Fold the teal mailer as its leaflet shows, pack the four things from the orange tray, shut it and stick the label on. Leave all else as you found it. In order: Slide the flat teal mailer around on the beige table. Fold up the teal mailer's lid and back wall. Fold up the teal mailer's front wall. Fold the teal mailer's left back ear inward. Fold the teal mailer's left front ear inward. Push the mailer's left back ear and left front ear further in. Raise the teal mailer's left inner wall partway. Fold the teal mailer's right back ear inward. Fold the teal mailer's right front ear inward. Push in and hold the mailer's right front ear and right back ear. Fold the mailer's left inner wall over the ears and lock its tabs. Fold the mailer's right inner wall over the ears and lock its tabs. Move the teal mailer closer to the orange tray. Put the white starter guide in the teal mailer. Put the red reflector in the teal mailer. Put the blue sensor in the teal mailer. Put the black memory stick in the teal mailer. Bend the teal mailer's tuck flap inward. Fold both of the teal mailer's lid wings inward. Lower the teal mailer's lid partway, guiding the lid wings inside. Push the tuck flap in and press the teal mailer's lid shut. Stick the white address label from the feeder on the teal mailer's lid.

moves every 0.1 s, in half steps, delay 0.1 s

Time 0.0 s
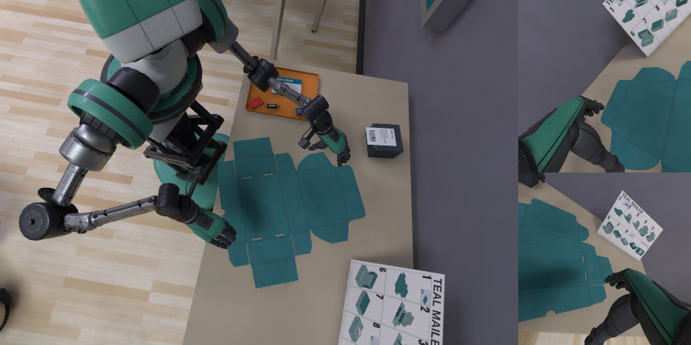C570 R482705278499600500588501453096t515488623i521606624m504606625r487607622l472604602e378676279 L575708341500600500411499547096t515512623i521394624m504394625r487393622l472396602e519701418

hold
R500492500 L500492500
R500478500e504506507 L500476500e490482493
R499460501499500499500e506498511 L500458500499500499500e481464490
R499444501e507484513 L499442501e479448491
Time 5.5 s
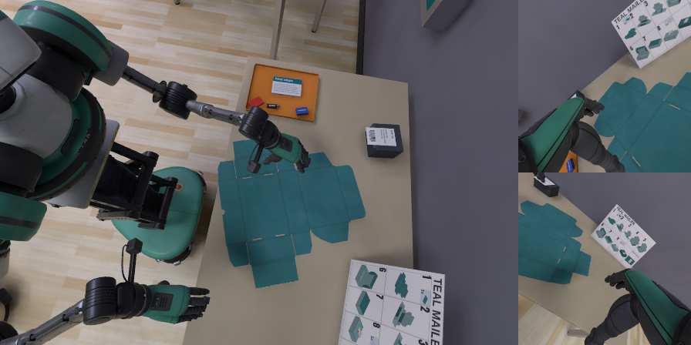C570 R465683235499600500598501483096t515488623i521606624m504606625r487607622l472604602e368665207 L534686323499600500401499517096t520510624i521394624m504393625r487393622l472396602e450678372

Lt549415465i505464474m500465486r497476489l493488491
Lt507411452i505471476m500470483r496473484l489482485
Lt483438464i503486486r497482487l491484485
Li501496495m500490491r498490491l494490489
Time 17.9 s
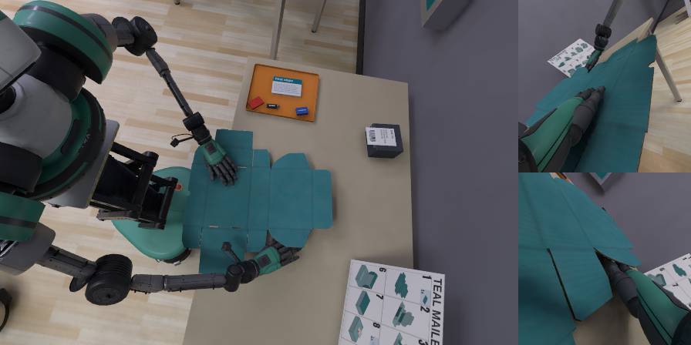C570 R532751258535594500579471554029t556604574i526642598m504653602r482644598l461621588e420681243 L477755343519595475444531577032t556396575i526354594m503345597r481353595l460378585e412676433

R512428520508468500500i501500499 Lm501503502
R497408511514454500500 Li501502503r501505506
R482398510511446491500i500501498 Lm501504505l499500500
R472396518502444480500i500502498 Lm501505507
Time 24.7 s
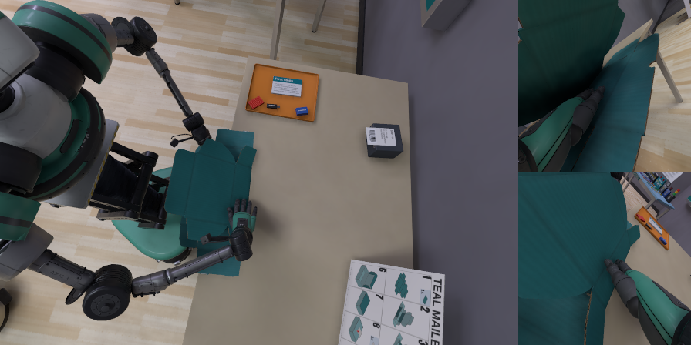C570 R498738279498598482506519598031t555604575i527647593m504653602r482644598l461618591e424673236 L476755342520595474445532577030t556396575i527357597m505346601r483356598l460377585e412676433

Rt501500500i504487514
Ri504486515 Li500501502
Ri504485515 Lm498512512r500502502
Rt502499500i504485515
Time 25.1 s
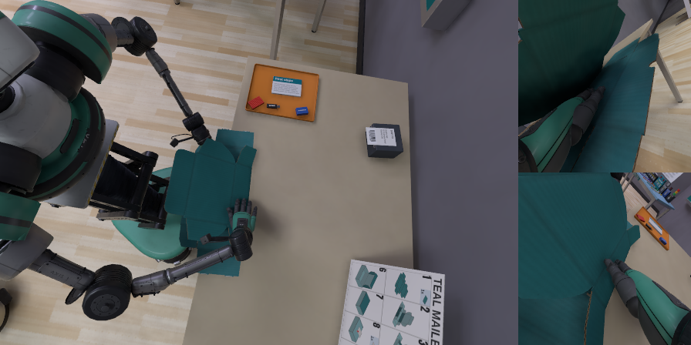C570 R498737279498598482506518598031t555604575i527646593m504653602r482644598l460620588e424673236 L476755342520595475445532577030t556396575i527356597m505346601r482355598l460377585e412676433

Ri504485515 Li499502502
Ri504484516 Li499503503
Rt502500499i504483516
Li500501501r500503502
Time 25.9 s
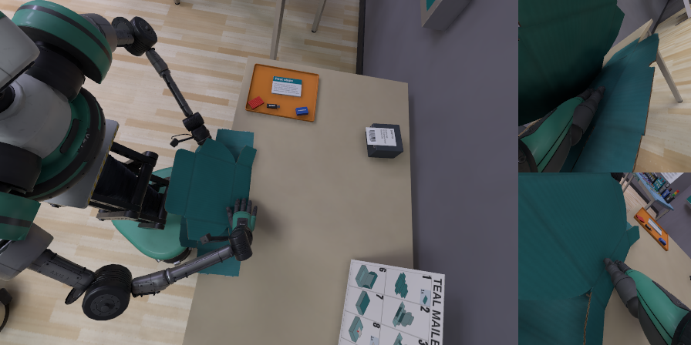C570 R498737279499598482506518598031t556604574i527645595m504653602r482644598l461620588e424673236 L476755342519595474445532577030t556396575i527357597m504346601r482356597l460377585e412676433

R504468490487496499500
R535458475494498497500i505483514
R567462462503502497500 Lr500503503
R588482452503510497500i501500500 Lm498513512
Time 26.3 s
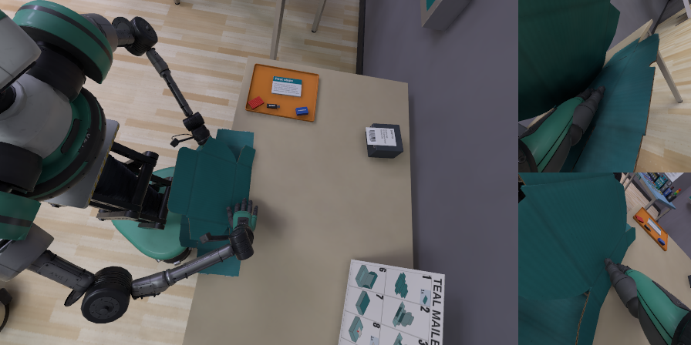C570 R502731276499598481506519598022t556604574i530628611m504653602r482644598l461620588e428669236 L476755342520595474445532577029t556396575i527357597m504347602r482356597l460377585e412676433

R588500449497518494500t502499500i497513489 Lm499513513r500502503
R573510453493520487500t500500501i496516487
R554506464493518482500i497513489
R531504480495510485500t499501500
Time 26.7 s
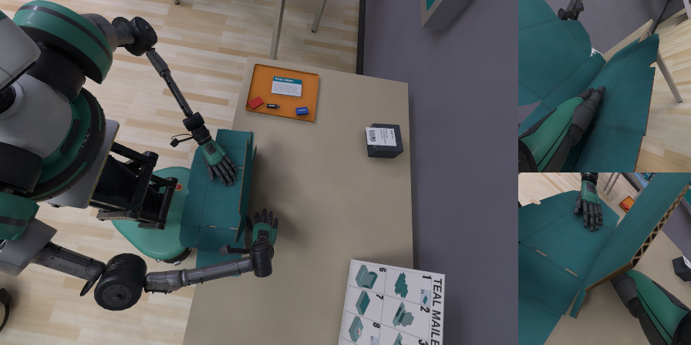C570 R517731267501598479518520596029t557603574i528641600m504653602r482644598l461620588e435665242 L476755342520595474445532577030t556396575i527357597m505346602r483356598l460377585e412676433

hold
Lr499502503
Rt501500500i500500499 Li500501501
Lr499502502
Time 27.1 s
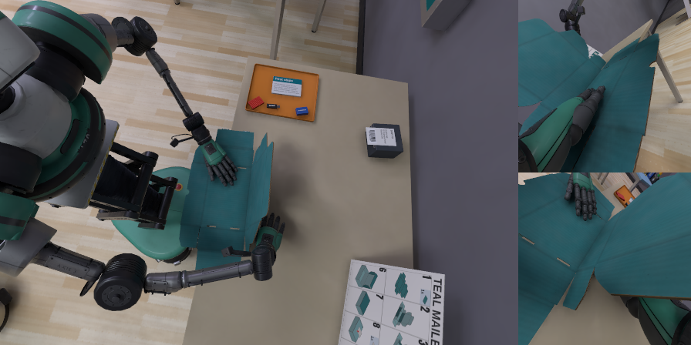C570 R520731265506597478522520595029t556604574i527643598m504653602r482644598l461621588e434665242 L476755342520595474445532577030t556396575i527357597m505346602r482355598l460377585e412676433

Rt499500500i500500499 Lr499501501
R501502499t497501500i500499500 Lm498513513
R504504499t496501500i500499500 Li499501502r500501502
Rt496501500i500503496
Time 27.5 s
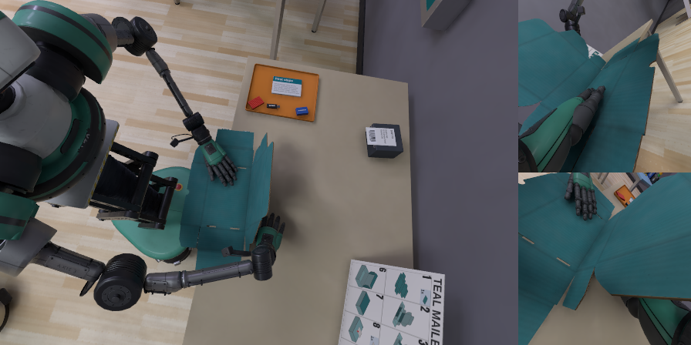C570 R520731265506597478522520595027t556604574i527639602m504653602r482644598l461621588e434665242 L476755342520595474445532577030t556396575i527357596m504346602r482355597l460377585e412676433

Rt501500500i500505494 Lm498512512r500501501
Li500500501m498514513
Lr500501501
Li500501501m498512512
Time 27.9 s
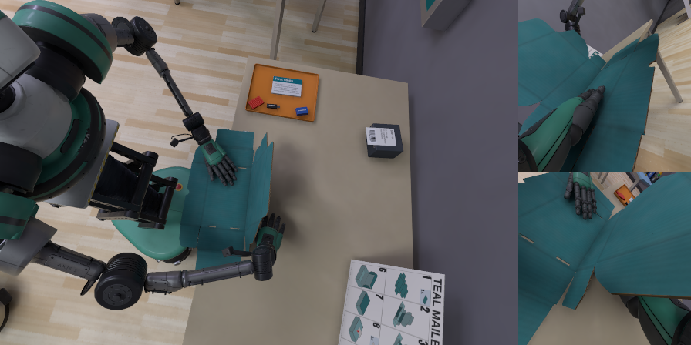C570 R520731265506597478522520595028t555604574i526641601m504653602r482644598l461621588e435665242 L476755342520595474445532577030t556396575i527356597m504347602r482356598l460377585e412676433

R500500483 L496506504i500502502m498513512
R496500452503498497500i500499500 L496488504i500501500
R493500418504498496500i500503496 L485470507504500507500
R487500393504498493500e478492454 L468454511497500500500m499510508r499498496
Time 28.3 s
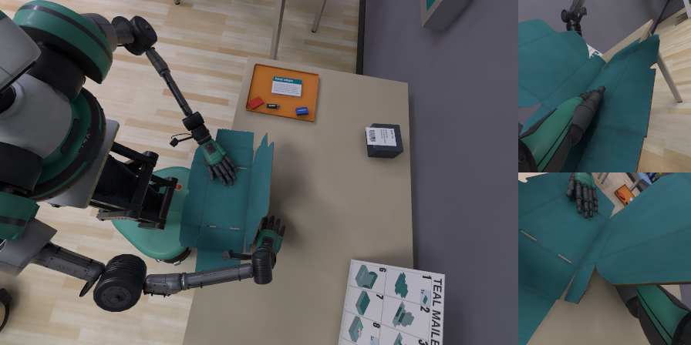C570 R520731259507598479522519596027t556604574i526639602m504653602r482644598l461621588e433665239 L476753342518595475445531578026t556396575i526360601m504351607r483357601l460377585e411674435

R479498380503500494500e471488450 L448448514490502493500m500506504r500497496
R472494376501504493500i501503496 L434446514484502490500m501494495
R458486390507502501500i500499500 L427450516481504488500m501490492
R440474412514496511500i501503496 L427450516480504486500m501491492
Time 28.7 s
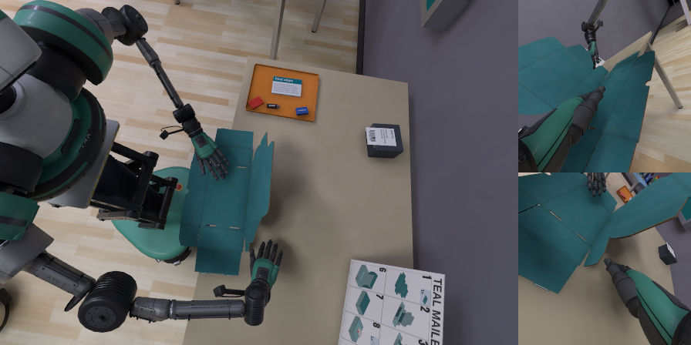C570 R515730236511597481523516596028t556604574i526641601m504653602r482644598l461621588e426663228 L466743345523592468447539575023t556396575i526360602m503356611r483358601l460377585e399668441

R426462453522490518500 L430454516481504488500m501493493
R417456503523488519500 L437458514483504489500
R420458534520488514500 L448466511486504492500
R434466539513492507500i500499500 L461474509489502492500
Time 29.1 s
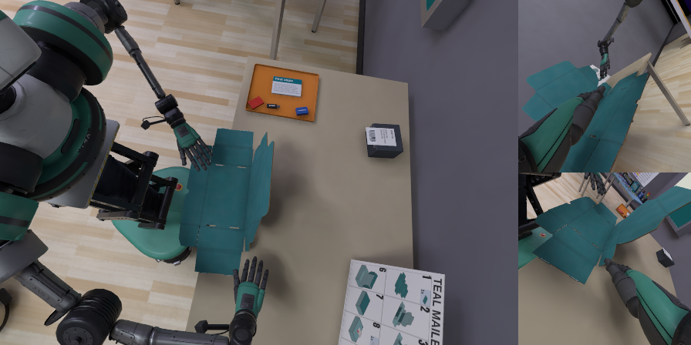C570 R500723230502600495516504599028t556604574i527641600m504653602r482644598l461621588e417664220 L453733347529585456454553571028t556396575i526360602m504347602r483358601l460377585e386661445

R458478529507496504500i500503497 L475482506493502496500
R481490517503498503500i500499500
Ri500504495
L500500500500500500500
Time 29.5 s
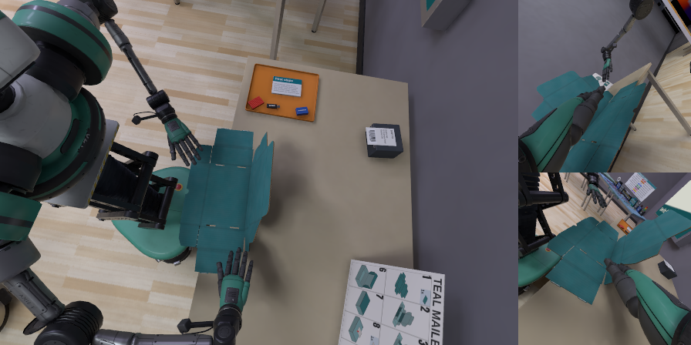C570 R493719235500600499513500599027t556604574i526639602m504653602r482644598l461621588e411665216 L448730348531582452456557569028t556396575i526360602m504346602r483358601l460377585e384658445

hold
hold
L500500500
hold
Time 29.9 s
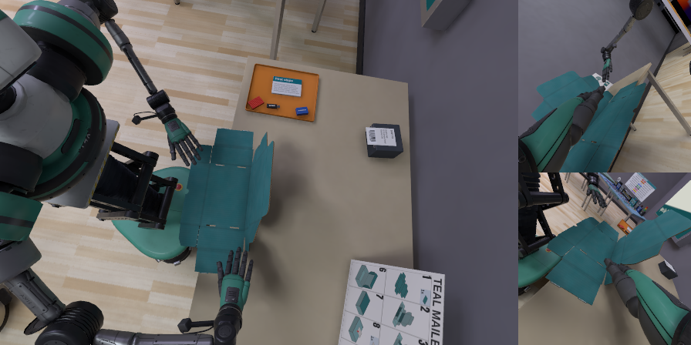C570 R493719235500600500513500599028t556604574i526640601m504653602r482644598l461621588e412665217 L448730348531582452456557569028t556396575i526360602m504346602r483358601l460377585e384658445

R500500500
R499498501
R497498500
hold
hold
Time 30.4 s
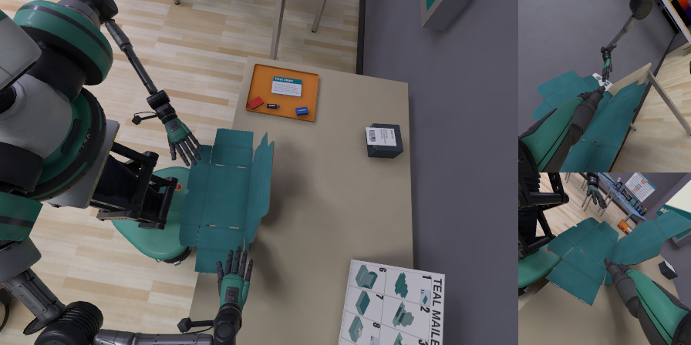C570 R493719235500600500513500599028t556604574i526640601m504653602r482644598l461621588e411665216 L448730348531582452456557569028t556396575i526360602m504346602r483358601l460377585e384658445

hold
Lt503502501i500498498
Lt518519511i500506506m501507506r500504504l500502502
Lt521547529i499515513m501519515r502546521l502518514
Lt501576543i498526519m502533520r505589503l511561515
Lt458591540i498526517m501533516r507591465l518579485
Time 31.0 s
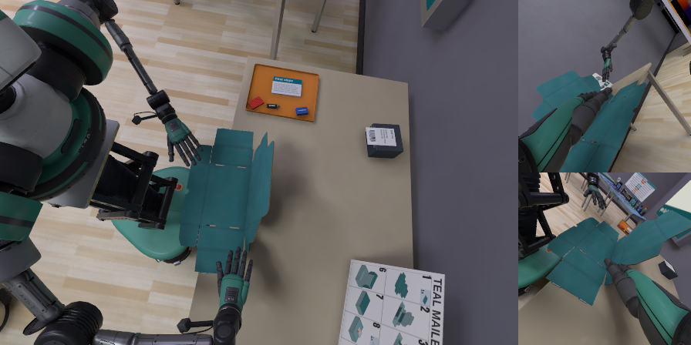C570 R493719235500600500513500599028t556604574i526640601m504653602r482644598l461621588e411665216 L448730348531582452456557569044t576424593i526369610m505359612r484383619l461387594e384658445

Lt445573523m501525509r505555444l514562462
Lt453544505i499511505m500516503l511525463
Lt480520497l505503484
Lt489508498l502500494
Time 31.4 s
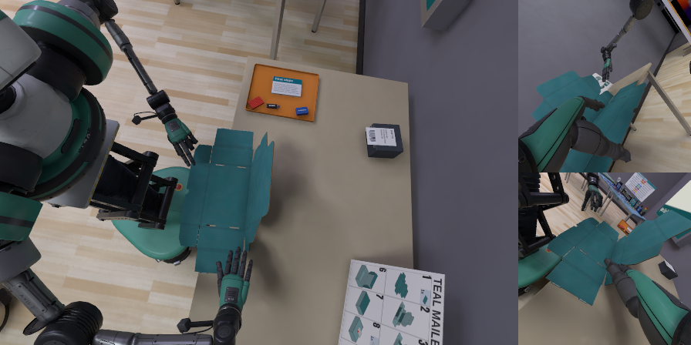C570 R493719235500600500513500599028t556604574i526640601m504653602r482644598l461621588e411665216 L448730348531582452456557569096t522507625i524393624m506391625r490459568l477461565e384658445

Rt503498501i501502497l500499500 Lt495503499l501499496
Rt518481511i500494506m501494506r500492508 Ll501500498
Rt522453529i499480516m501483514r502455523l502481512 Ll500500498
Rt502425543i498473519m502466520r505411506l510441509
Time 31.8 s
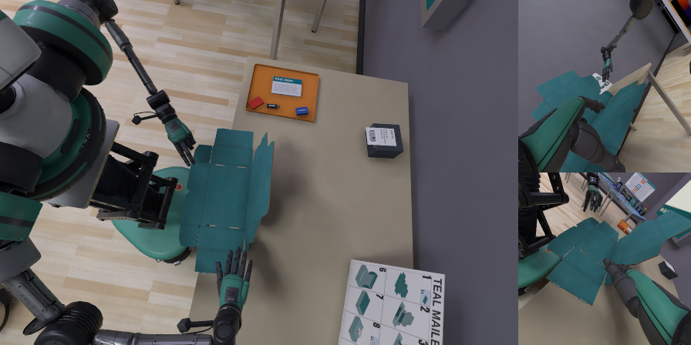C570 R493719235500600500513500599033t565595580i526636605m505650606r483640602l461618591e411665216 L448730348531582452456557569096t515512623i523394624m506393625r490460566l479461561e384658445

Rt459409541i498474515m501463517r507409467l516423482
Rt441426523m501474509r506441450l514442460
Rt452456506m500485503l510477464
Rt476480497r501497488l505497483
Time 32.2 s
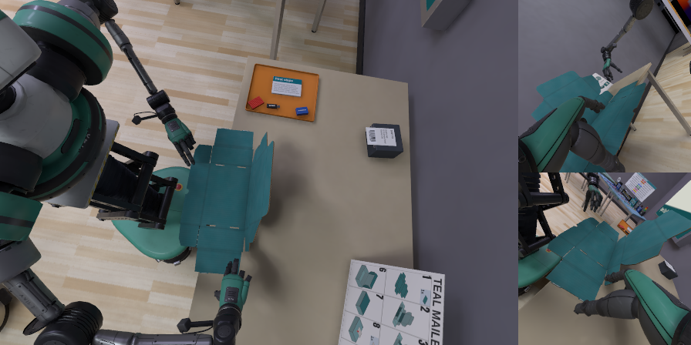C570 R493719235500600500513500599093t530500626i524604625m506611625r490541576l477539571e411665216 L448730348531582452456557569096t515512623i523394624m506393625r490460566l478461560e384658445

Rt491492498r500500494l502500494
R496502516l501501496e494498494 L497502494497500497500t500495501i500506501m500506500
R487506543500498500500 L494504486493498496500t500489501i500511501m500512500
R476510571 L490506476490498493500t500489501i500512500m500513500
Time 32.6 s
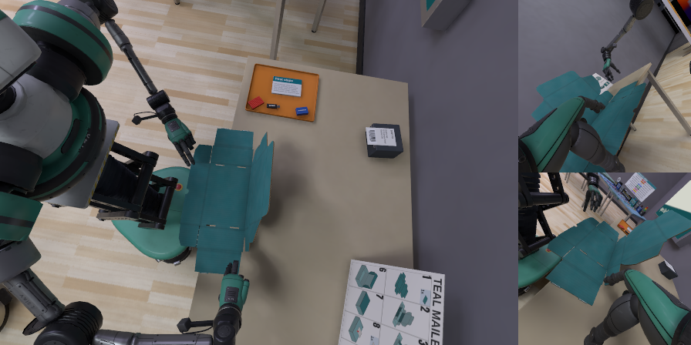C570 R492719237500600500513500599096t515488623i524603625m506607626r490540567l479539561e410665216 L448731347532581451457558569096t515510624i523398625m506397625r490460566l478461560e383660444

R468512594500496500500r500500499 L488508469487498490500t500487500i500511500m500513500
R470514607501496499500 L485510464483498489500t500497500i500501500m500501500
R474518614 L485512461481498488500t500487501i500506501m500506500r500500498l501500499
R484522615501498501500 L485512458481498488500t500496500i500503500m500503500r501500500l501500500
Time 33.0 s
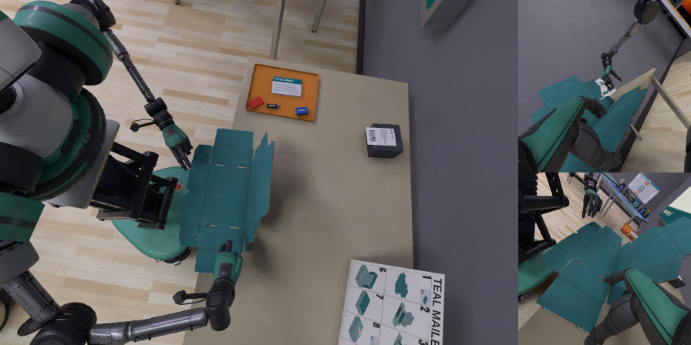C570 R486722258500600500510500599096t515488623i524603625m506607626r490540566l479539560e406669217 L445733340538572443460569560073t515497625i523408626m506408625r490460566l478461559e378668439

R494524616501498501500 L485512458481498488500t500496500m500505500
R505526616 L485510461483498489500t500500499i500503499m500503500r500500501
R508528616 L488510466484498490500t500487499i500506500m500507499r500500499l500500499
R509528612e535522550 L494512472487498493500t499500500i500502500m500502500r499500500l500500501
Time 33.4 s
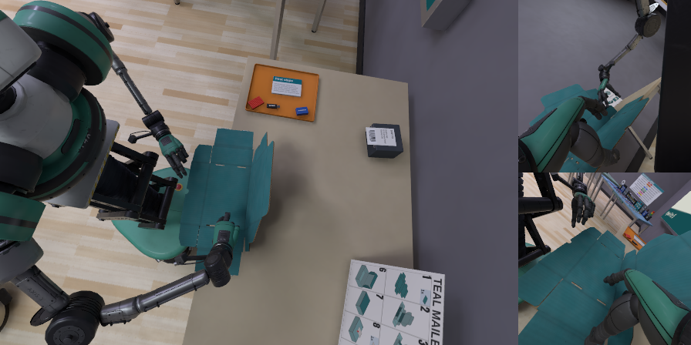C570 R486728282499600500509500600096t515488623i524603625m506607626r490540566l479539560e411675225 L443735331545562435465579551060t515490624i523415625m506415625r490460566l479461559e375676431

R509532606e534518552 L501514476491500495500l500500501
R509540580 L507514481496500496500l500500501
R505550547 L514516486t500503500
R502548516 L514514488
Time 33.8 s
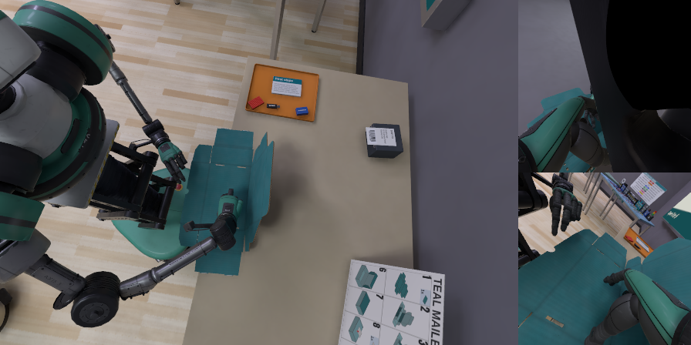C570 R488734298499600500509500600096t515488623i524603625m506607626r490540566l479539560e417679234 L443737328547557433468582547061t514492625i523415625m506415625r490460566l479461560e376681426

R499536501 L513512490
R500524500 L508508494
R500522500 L507506496
R499522499 L506504497
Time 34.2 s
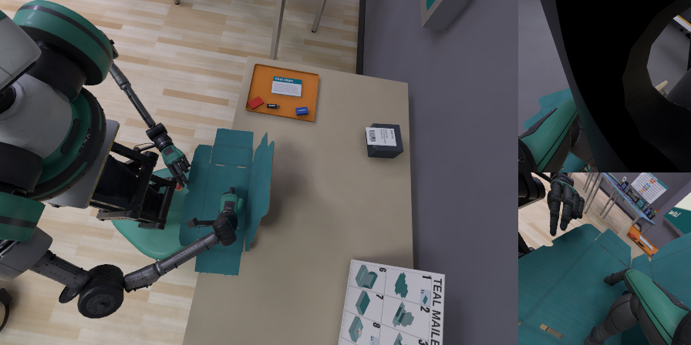C570 R488740299500600501509499600096t515488623i524603625m507606625r490540566l479539560e416680236 L446739326547558433468582548062t515492625i523415625m506415625r490460566l479461560e378683425

hold
hold
hold
Rm499502501
hold
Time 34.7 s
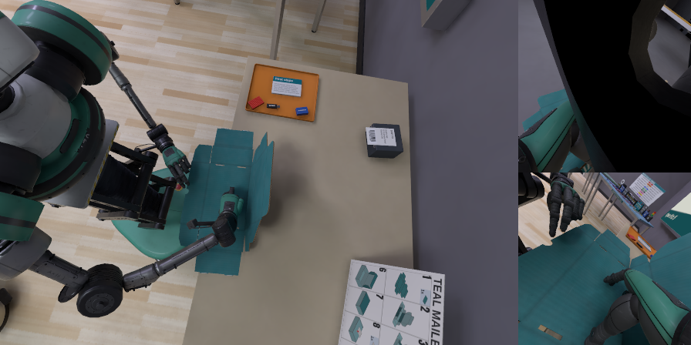C570 R488741299501600502509498600096t515487623i524604625m507605625r490540566l479539560e416681236 L446740325547558433468582548062t515492625i523415625m506415625r490460566l479461560e378683424

Rt500502500 L504500501
Rm498502501
hold
Rm498503501
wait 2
Rt501500500
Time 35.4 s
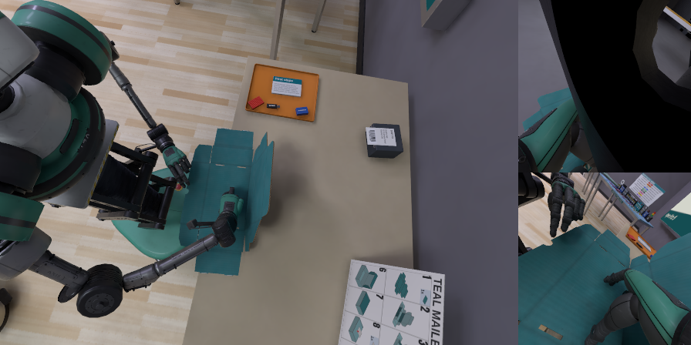C570 R488741299501600503509497600096t515488622i524604625m507606625r490540566l479539560e416681236 L446740326547558433468582548062t515492625i523415625m506415625r490460566l479461560e378683424

R499522499t500498499 L514498500
R499526499t500496498 L535496495
R499528499m498504502 L547480492503498503500
L538454492509496508500
Rm497505502 L532432495514488511500
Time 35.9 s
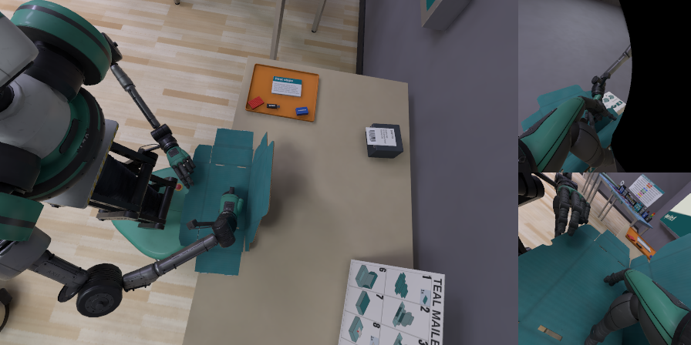C570 R488741299502600504509496600096t515486621i524604625m507604625r490540566l479539560e416681236 L452737324547559434466581548063t515493625i523415625m506415625r490460566l479461560e380684425

Rm497506501 L541426498519476515500t499498500
L555434500519466515500t498495500
L567444506517460517500t498492500
Rm498505501 L575460511516458515500t498491500
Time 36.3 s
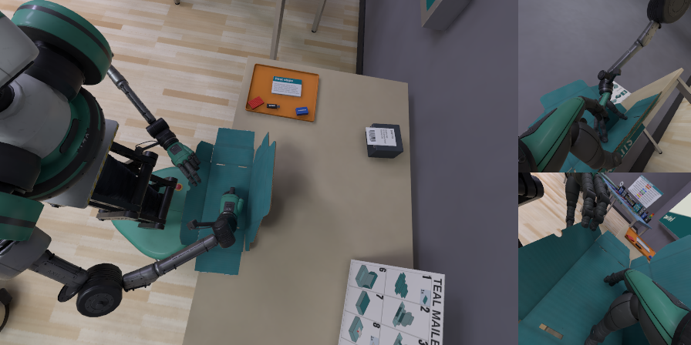C570 R488741299502600504509496599096t515486621i524604625m505606626r490540566l479539560e416681236 L460725325550571450450570550068t517498624i523415625m506415625r490460566l479461560e368685417

R496528496 L582474515513458515500t497490500
Rm501504500 L584492514512464514500t496489500
Rm501502500 L581506511510474515500t495490500
Rm502502500 L569520509510486513500t494491500
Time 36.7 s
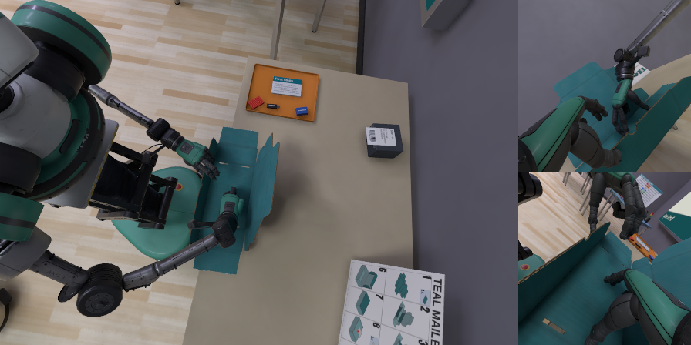C570 R488741299502600504510496599096t515486621i524604625m502609625r490540566l479539560e416681236 L475721328552580470430560539063t518493624i523415625m506415625r490460566l479461560e363692393

Rm503501501 L551528505507494510500
L531532502t494495499
Rm504500501 L517536500t494497499
L510538498501502501500
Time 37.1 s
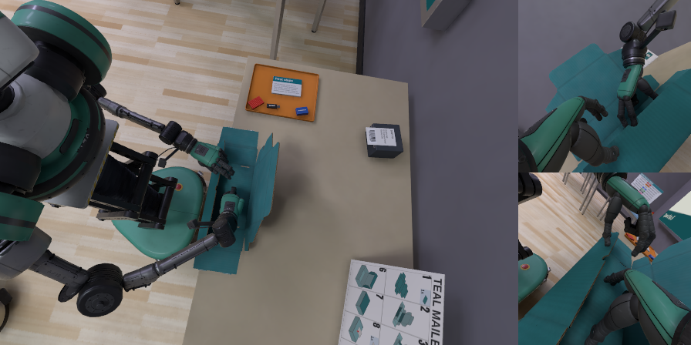C570 R489741299502600503510496599096t515486621i524604625m503609625r490540566l479539560e416681236 L484726329548584475425554538056t516486624i523415625m506415625r490460566l479461560e369696389

Rm505499501 L507536498t496502500
Rm505499502 L504530499t497505501
Rm505498502 L503526500t497508501
Rm506498502 Lt498511501
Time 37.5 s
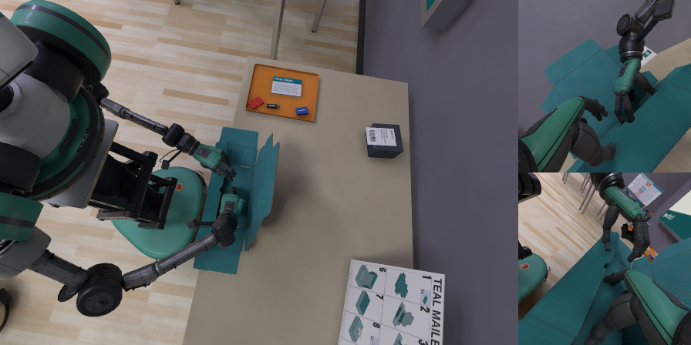C570 R489741299502600503511497599096t515486621i524604625m503609625r490540566l479539560e416681237 L484728329548584476425554538051t513481623i523415625m506415625r490460566l479461560e369696389

L506524500t499514501
Rm507497502 Lt499516501
Lt500517501
Rm507496502 Lt500519501
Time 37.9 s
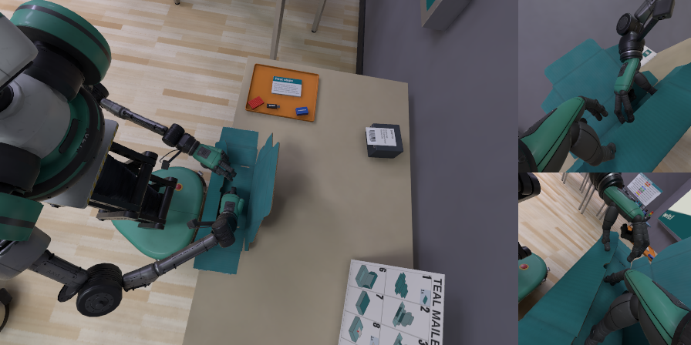C570 R489741299502600503511496599096t515486621i524604625m505609625r490540566l479539560e416681237 L484728329548584476425554538053t514483624i523415625m506415625r490460566l479461560e370696389

Rm507495502 Lt500520500
Lt500521500
Rm506494502 Lt500518499
hold
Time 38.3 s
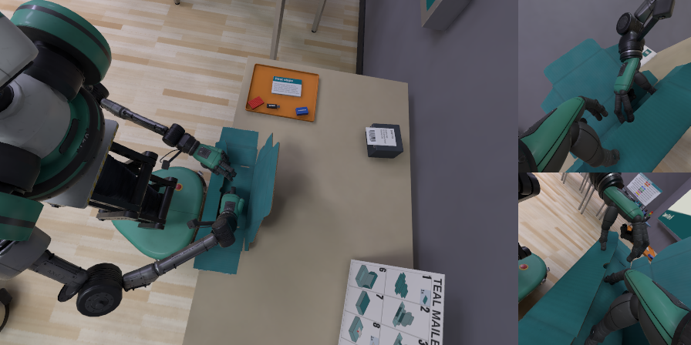C570 R489741299502600503511496599096t515486621i524604625m506609625r490540566l479539560e416681237 L484729329547585476424553538068t515498625i523415625m506415625r490460566l479461560e370696389

Rm506493502
Rm505493502 Lt498502499
Rm505492502 Lt498498500
Lt498496500
Lt498494500
